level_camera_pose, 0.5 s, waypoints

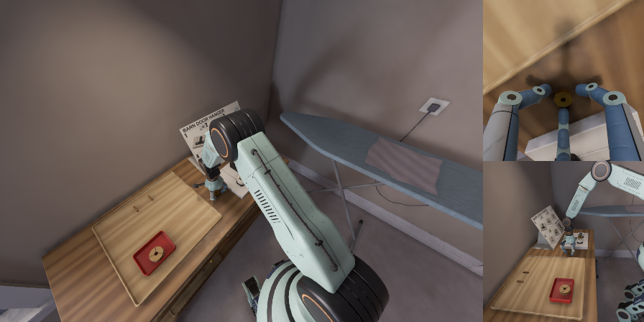R -136 775 447, 0 100 0, 18 0 98, 45, tips 0 -30 147, 26 15 147, -26 15 146. Base. Camera 790, 0 75 66, 100 0 0
R466694362500600500518500598045t500500500i500500500m500500500 B500500500

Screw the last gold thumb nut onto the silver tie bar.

R466694362500600500518500598027t500509500i491495500m507496500
